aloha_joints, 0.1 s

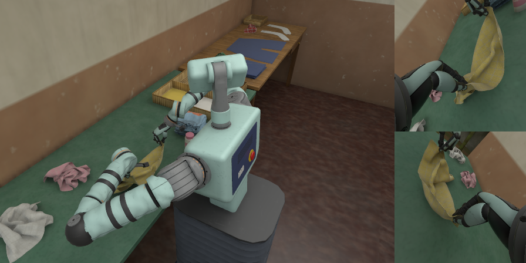R joints 72 71 -79 134 62 -57 65, 398 -129 134, 1 0 -100, 73 69 0, 0, tips 11 34 105, 18 40 105, 2 40 105. L joints 51 61 -54 135 67 -80 69, 396 117 133, 0 0 -100, -80 60 0, 0, tips 12 -38 105, 18 -42 105, 2 -40 104. Torso joints 250. Base. Camera -266 730 1016, 38 -70 -60, -87 -49 2
[0.886, 1.065, -0.950, 2.354, 1.171, -1.399, 1.208, 0.00, 0.012, -0.038, 0.105, 0.018, -0.042, 0.105, 0.002, -0.040, 0.104, 1.251, 1.248, -1.384, 2.340, 1.086, -0.989, 1.142, 0.00, 0.011, 0.034, 0.105, 0.018, 0.040, 0.105, 0.002, 0.040, 0.105, 0.250, 0.000, 0.000, 0.000]

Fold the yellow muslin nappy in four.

[0.940, 1.124, -0.911, 2.363, 1.277, -1.399, 1.197, 0.00, 0.016, -0.067, 0.088, 0.016, -0.023, 0.095, 0.004, -0.032, 0.100, 1.347, 1.279, -1.386, 2.341, 1.199, -0.994, 1.129, 0.00, 0.016, 0.064, 0.088, 0.015, 0.020, 0.094, 0.004, 0.031, 0.100, 0.250, 0.000, 0.000, 0.000]
